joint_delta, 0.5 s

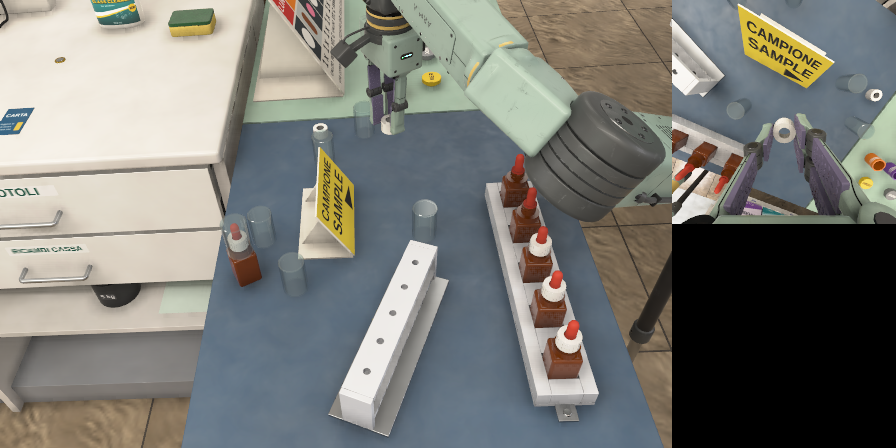R joints -42 117 72 102 61 101 -93, 653 -120 166, 1 0 -100, 44 -90 0, 25. Torso joints 617. Base. Camera 697 639 715, 5 -70 -71, -100 1 -8

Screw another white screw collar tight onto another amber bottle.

R374494425630447495260498 B500500500
